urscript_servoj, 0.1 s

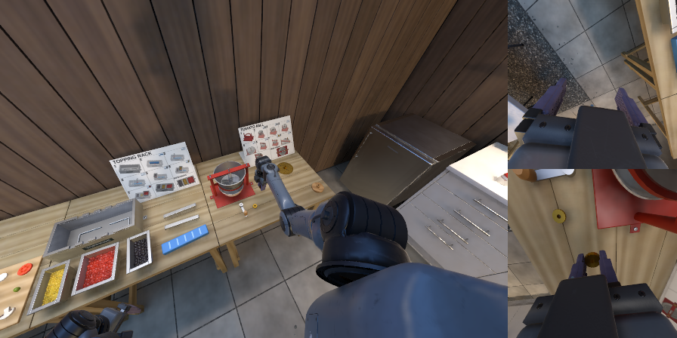R joints 11 19 58 65 -12 -86 -92, 309 -686 897, 1 -1 -100, 69 -73 1, 27. L joints 30 -9 -20 70 10 -101 12, 569 59 1015, 0 0 -100, 0 -100 0, 94. Torso joints 616. Base. Head -74 48. Camera 182 -76 1748, 19 -64 -74, -96 -28 0
servoj([0.1903, 0.3346, 1.0124, 1.1347, -0.2015, -1.5066, -1.6013]) # right
rq_move(182) # right
servoj([0.5183, -0.1639, -0.3449, 1.2241, 0.1757, -1.7677, 0.2069]) # left
rq_move(0) # left
set_torso([0.616])
set_base([0.000, 0.000, 0.0000])
set_head([-1.2892, 0.8374])

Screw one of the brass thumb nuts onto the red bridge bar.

servoj([0.2028, 0.3301, 1.0314, 1.2359, -0.2542, -1.6238, -1.6351]) # right
rq_move(198) # right
set_base([0.000, 0.000, -0.0004])
set_head([-1.2866, 0.8381])
